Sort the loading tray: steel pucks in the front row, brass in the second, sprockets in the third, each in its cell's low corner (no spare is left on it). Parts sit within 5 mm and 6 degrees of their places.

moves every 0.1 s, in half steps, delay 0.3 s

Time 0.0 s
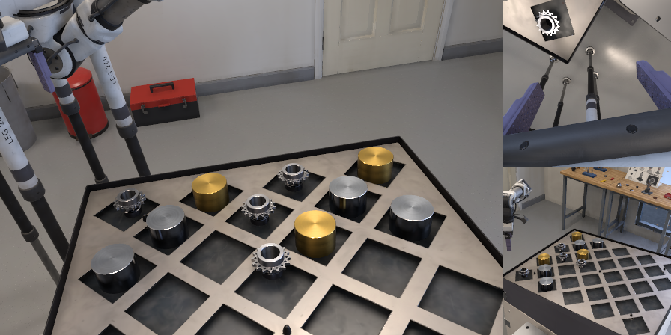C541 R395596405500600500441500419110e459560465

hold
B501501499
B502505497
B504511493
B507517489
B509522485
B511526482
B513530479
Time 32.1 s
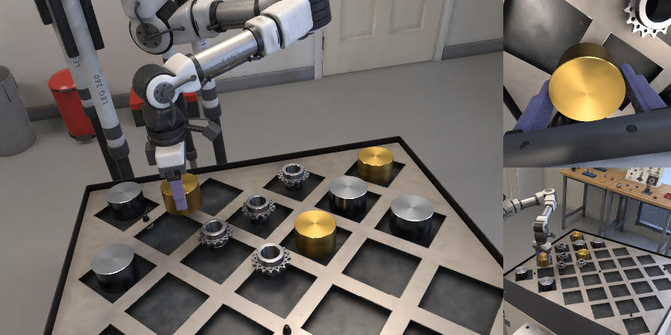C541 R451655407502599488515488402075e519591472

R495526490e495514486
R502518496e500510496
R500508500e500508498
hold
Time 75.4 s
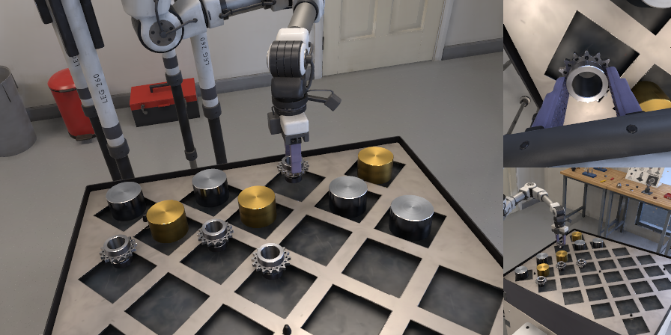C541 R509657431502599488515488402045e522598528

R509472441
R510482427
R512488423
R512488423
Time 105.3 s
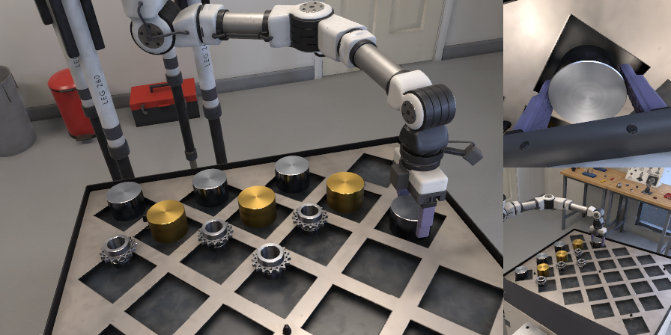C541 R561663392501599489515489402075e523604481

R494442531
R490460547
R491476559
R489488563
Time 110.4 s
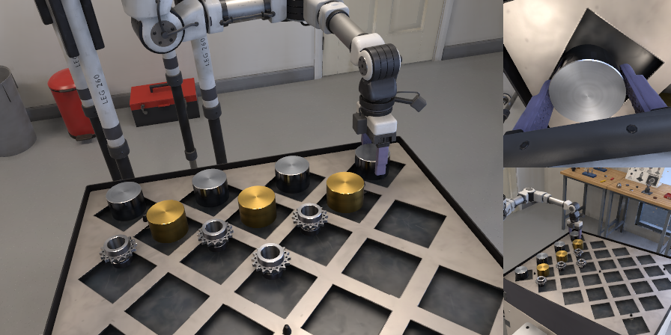C541 R554669440502599488515488402075e520609532

R500502500
hold
hold
hold
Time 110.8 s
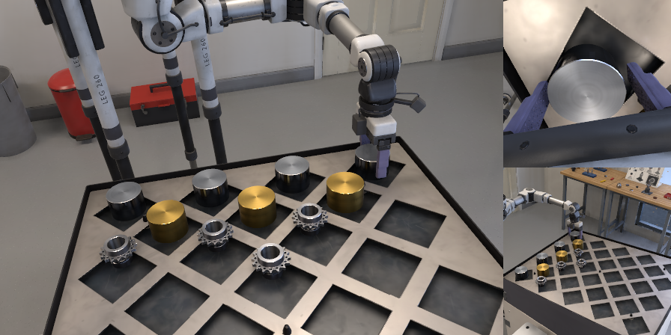C541 R553669440502599488515488402090e520609532

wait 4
R502502500
hold
hold
hold
R500496500
R498492500
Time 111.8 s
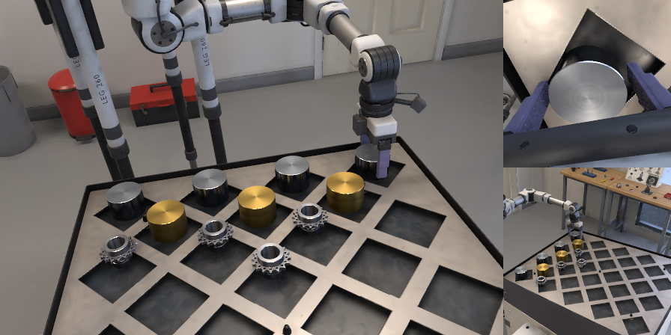C541 R554670440502599488515488402090e521609532

R498482500
R500476502
R500466504
R500460506
R494454498
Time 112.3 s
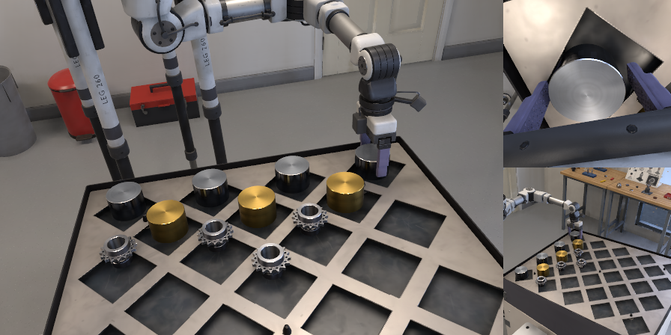C541 R553668440502599488515487402090e520608532

R485456489
R474468472
R462482457
R455492445
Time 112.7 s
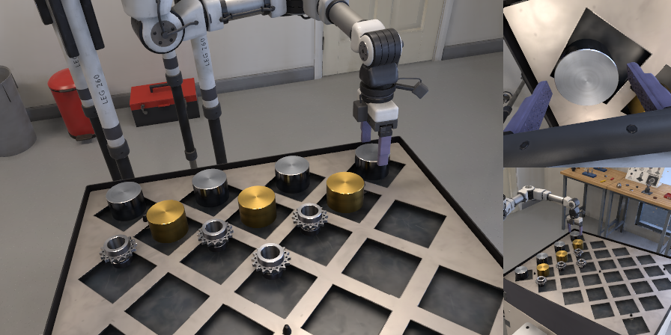C541 R553661441502599488515487402090e520604533

R453494442500500500496
R451494440
R449494436500500500491
R446494432
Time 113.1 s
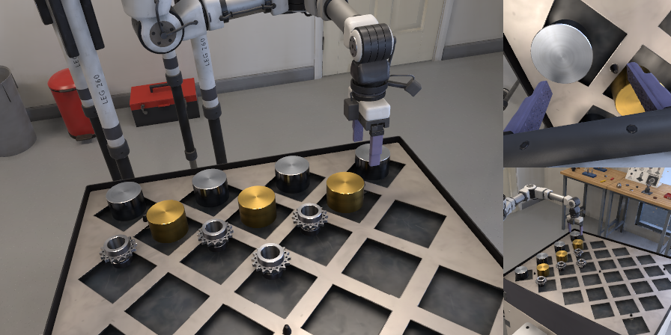C541 R546655433502599488515488402090e522601528

R444492430500500500494
R444492430
R444492430500500500495
R444494430
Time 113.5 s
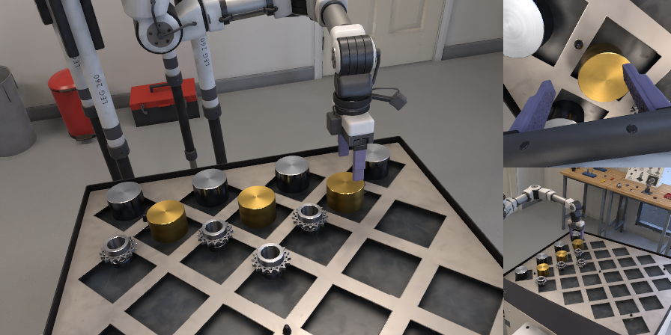C541 R536654420502599488515488402081e524600517

R444492432500500500496
R444492432
R446492432
R444492432
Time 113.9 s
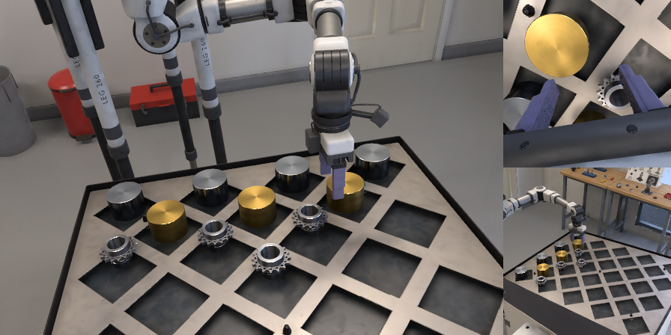C541 R526653408502599488515488402072e525598503

R447492436
R449492438
R451494440498500500497
R453496444
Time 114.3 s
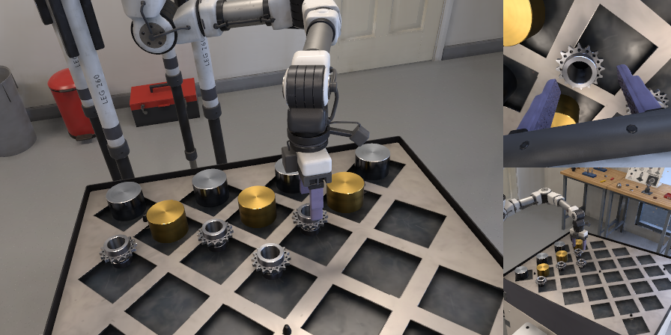C541 R515651394502599489515488402068e524596488

R458498447
R462500453
R464504457
R475516468
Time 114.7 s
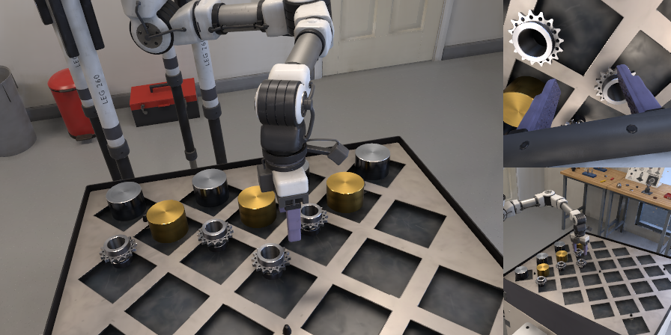C541 R503650380502599488515488402066e520595475

R484528477
R495534488
R500528494
R502520498
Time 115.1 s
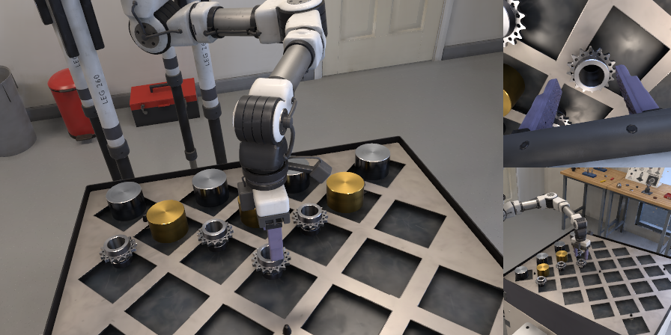C541 R496651371502599488515488402065e517595466

R500512498
R500508498
hold
R500500500
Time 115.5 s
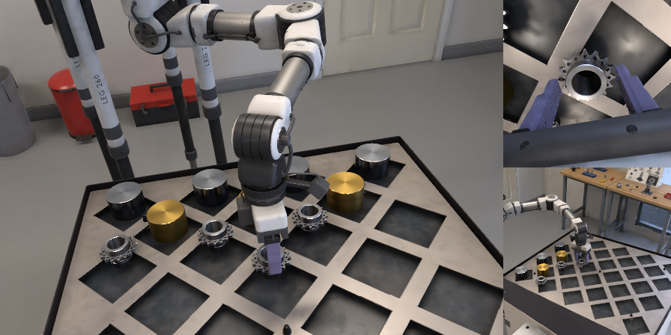C541 R495657369502599488516488402065e516598464

R500500500500500500460
R500500500500500500460
R500500500500500500460
hold
R500500500500500500460
R500500500500500500460
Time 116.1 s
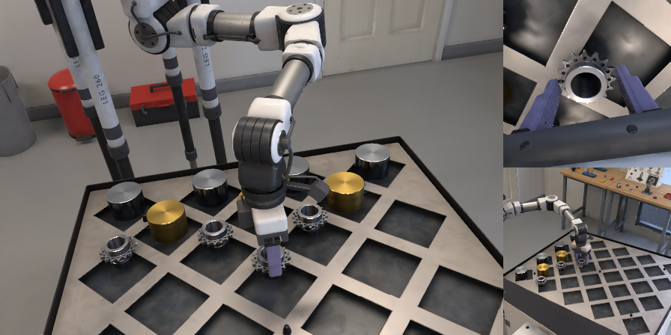C541 R495657369502599488516488402065e516599464

R500500500500500500490
R500500500500500500490
R500500500500500500490
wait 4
R500496500
R500492500
R500484498
R500476498
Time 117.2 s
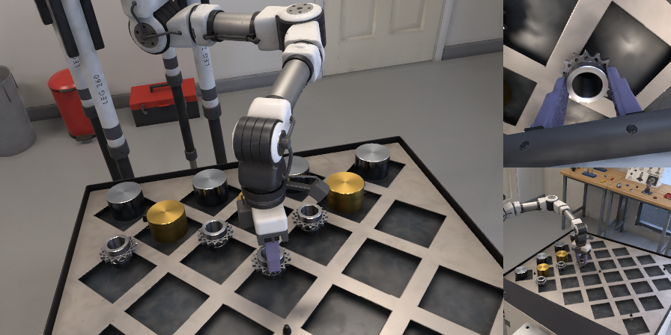C541 R495657369502599488515488402045e516599464

R500466498
R500458498
R502452498
R506450498
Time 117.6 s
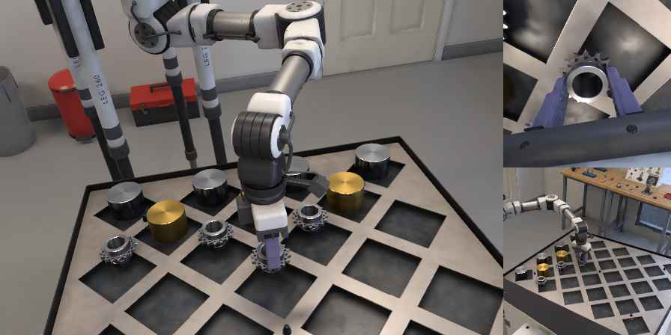C541 R495654369502599488515488402045e516597464

R518454505
R531458513
R548474522
R556488527
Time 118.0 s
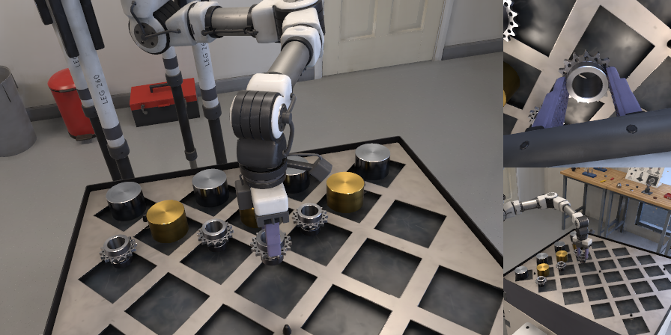C541 R496645369502599488515488402045e515593464

R563500533
R565502537
R567502539
R567502539
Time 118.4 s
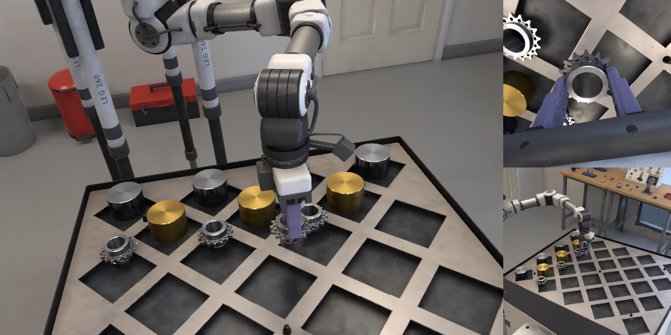C541 R506641373502599488515488402045e517591469

R567502539
R569500538
R572500540
R572502540
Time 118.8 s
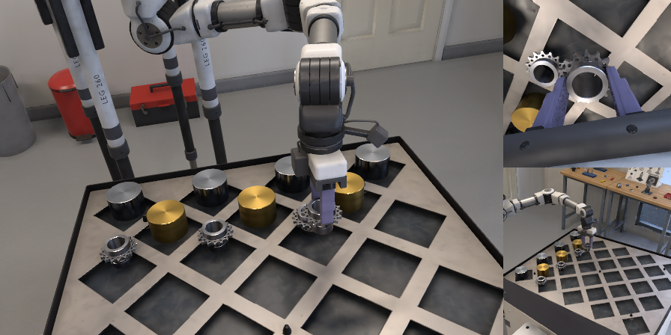C541 R520642381502599488515488402045e520592477

R571502538
R571502538
R567500537
R565500537
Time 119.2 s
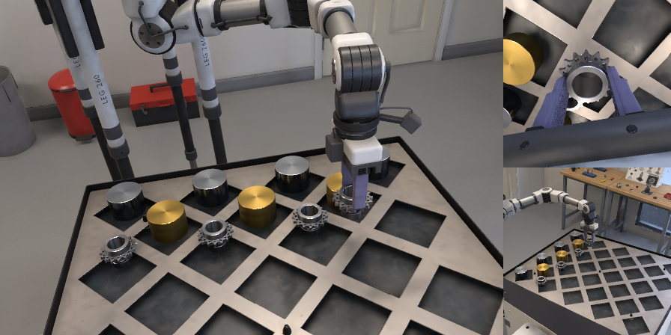C541 R532642388501599488515488402045e523593485

R563500535
R561504533
R552516528
R544528522
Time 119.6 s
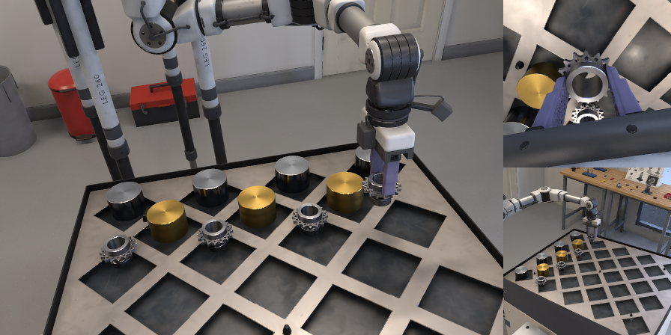C541 R548643396501599488515488402045e524594490

R531538513
R516542505
R506542498
R502538494
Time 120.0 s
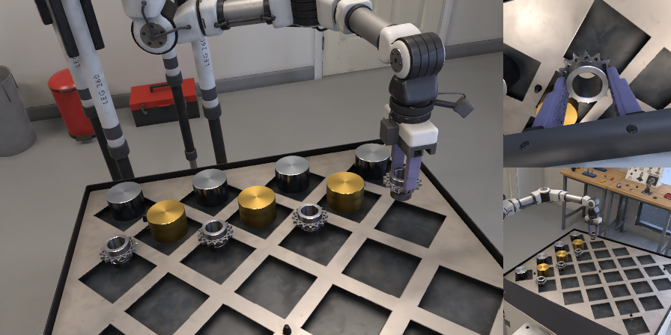C541 R558647402501599488516488402045e524596493

R500530496
R500524498
R500516498
R500510498
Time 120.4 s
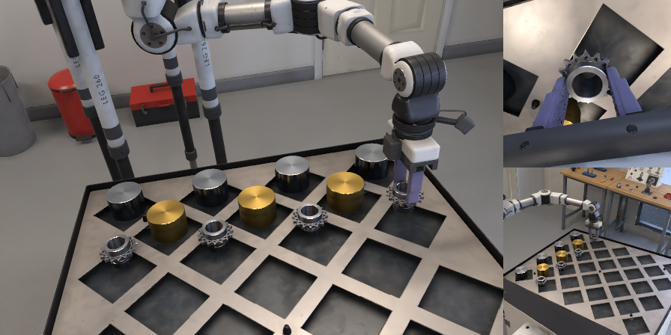C541 R560655401502599488515488402045e525600492

hold
R500500500
hold
hold
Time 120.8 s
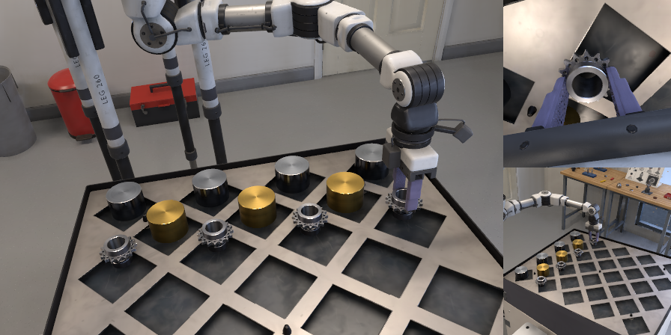C541 R560659401502599488516488402045e525602492

hold
R500498502
R498498504
R498500506
R499500508
R498502506
R498504504
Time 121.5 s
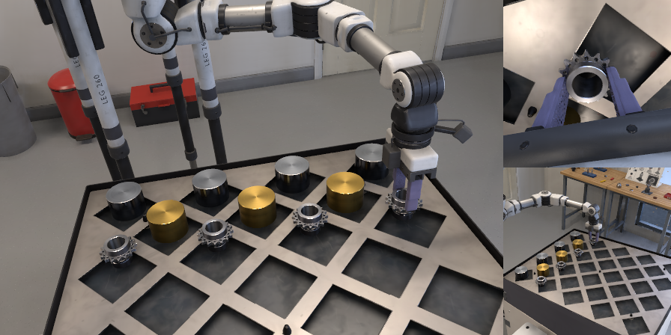C541 R560659401502599488515488402045e525603492

R498506502
R500504500
hold
hold
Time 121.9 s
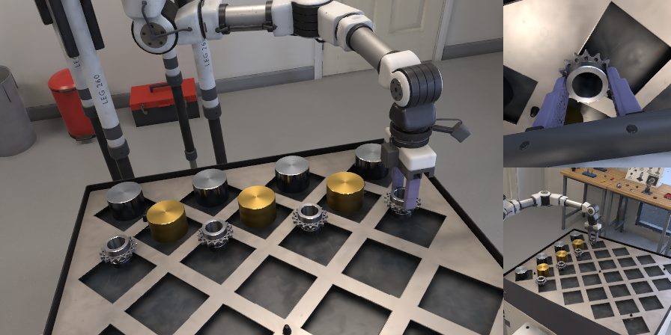C541 R559659402502599488516488402045e525603494

hold
hold
hold
R500500500500500500519
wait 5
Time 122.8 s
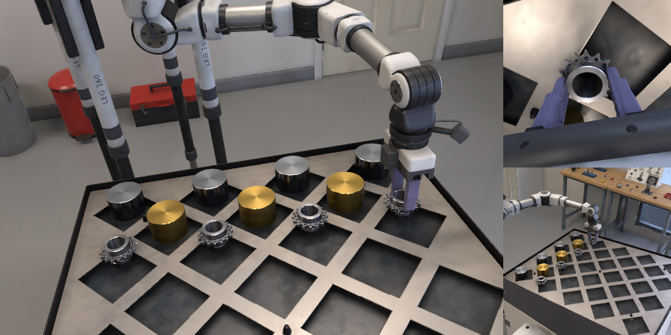C541 R559660402502599488516488402045e525603494

hold
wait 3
R500494502
R498486502
R498474504
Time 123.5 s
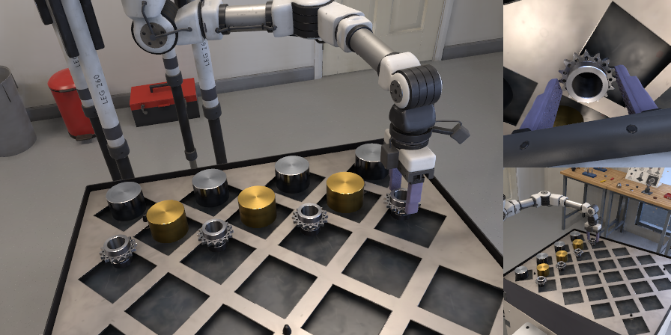C541 R559660402502599488516488402064e525603494

R498464504500500500505
R500450506e498484506
R499440508500500500514
R495432514
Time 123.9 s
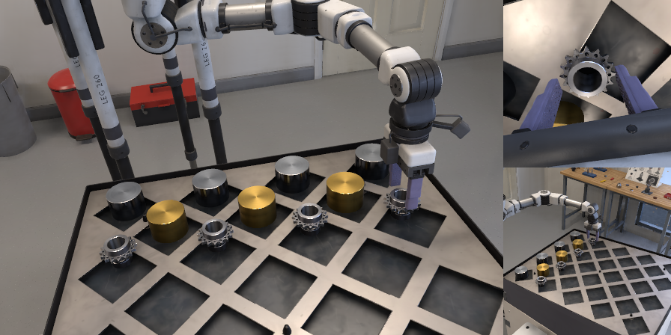C541 R559657403502599488516488402064e525602494

R490428521500500500511
R479428534
R469432543500500500512
R460438553
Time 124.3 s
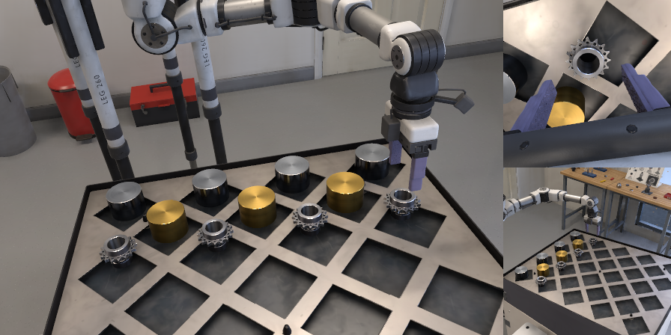C541 R558644405502599488516488402085e525597496

R453446560500500502509
R449450564
R449450562
R449452562
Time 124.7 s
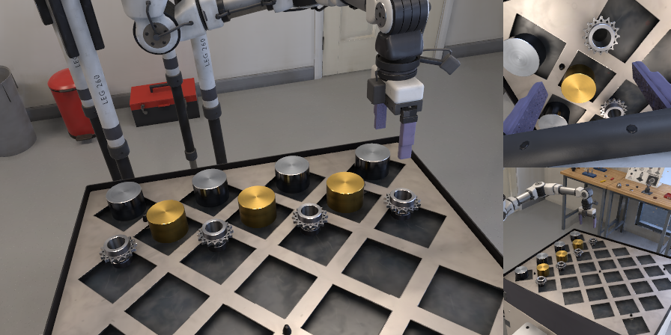C541 R552631414502599487516487402108e524590505

R451454560
R453458558
R456458554
R460460547
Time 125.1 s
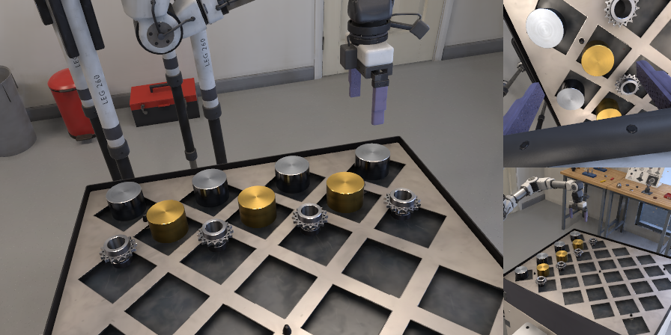C541 R543622425502599487516487402110e521585519

R465464543
R471472539
R477478532
R482484524
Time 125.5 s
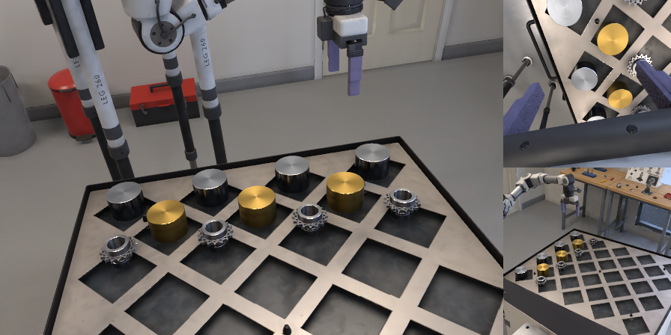C541 R533612437502599487516487402110e518581529

R489490513
R495496506
hold
hold
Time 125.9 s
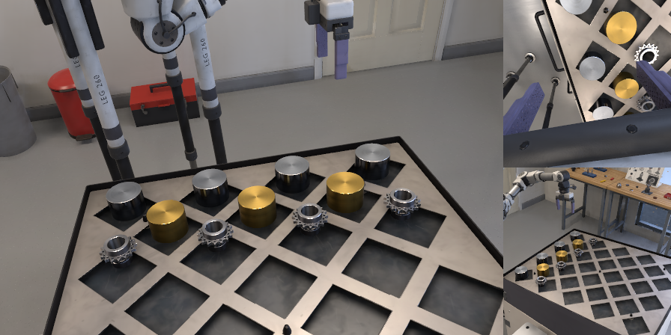C541 R528608443502599487516487402110e515580535

hold
hold
hold
hold
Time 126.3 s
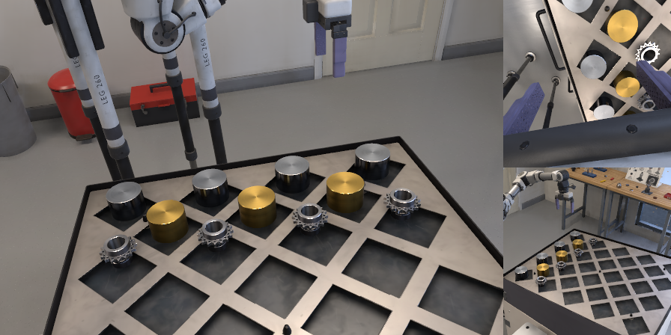C541 R528608444501599487516487402110e515579536

hold
hold
hold
hold
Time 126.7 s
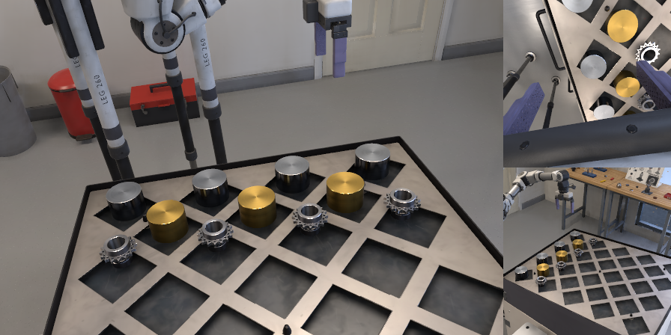C541 R528608444501599487516487402110e515579536

hold
hold
hold
hold
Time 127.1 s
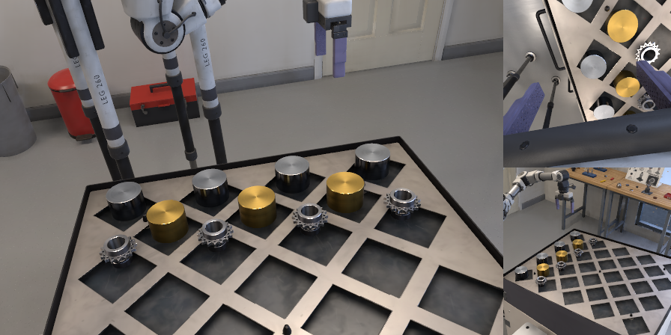C541 R528608444501599487516487402110e515579536

done
